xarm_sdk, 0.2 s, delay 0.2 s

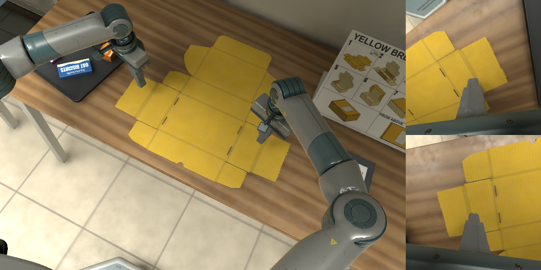R 721 -204 874, -1 1 -100, 33 94 1, 0. L 723 220 874, 4 -19 -98, 35 92 -17, 0. Base. Camera 165 -174 1861, 43 12 -89, 43 -90 9
right.set_servo_cartesian([720.7, -203.5, 874.0, 179.7, -0.6, 160.5])
right.set_gripper_position(0)
left.set_servo_cartesian([722.5, 220.5, 874.1, -170.3, 5.7, 160.4])
left.set_gripper_position(0)
base.move(0.0, 0.0, 0.0)

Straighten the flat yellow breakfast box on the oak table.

right.set_servo_cartesian([799.5, -248.1, 833.5, 180.1, 0.1, 175.8])
left.set_servo_cartesian([793.2, 243.4, 834.8, -177.3, 0.5, 175.4])
base.move(-0.1, 0.0, 0.0)
